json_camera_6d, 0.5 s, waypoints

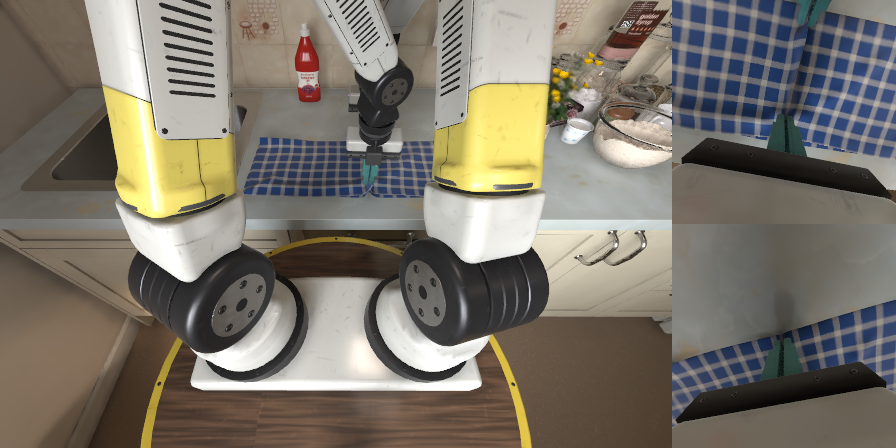R 88 -239 773, 0 61 79, 100 4 -3, 4. L 80 -112 666, 2 46 89, 100 4 -4, 3. Head 0 52. Camera 1395, 0 -61 -79
{"right": {"position": [0.088, -0.239, 0.773], "rotation": [0.055, -0.791, 0.610, 0.999, 0.043, -0.033], "gripper": 0.004}, "left": {"position": [0.080, -0.112, 0.666], "rotation": [0.055, -0.885, 0.463, 0.998, 0.042, -0.039], "gripper": 0.003}, "head": [0.002, 0.908]}

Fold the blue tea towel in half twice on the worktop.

{"right": {"position": [0.088, -0.240, 0.772], "rotation": [0.043, -0.789, 0.612, 0.999, 0.034, -0.027], "gripper": 0.002}, "left": {"position": [0.079, -0.116, 0.667], "rotation": [0.045, -0.885, 0.464, 0.999, 0.037, -0.027], "gripper": 0.010}, "head": [0.002, 0.907]}
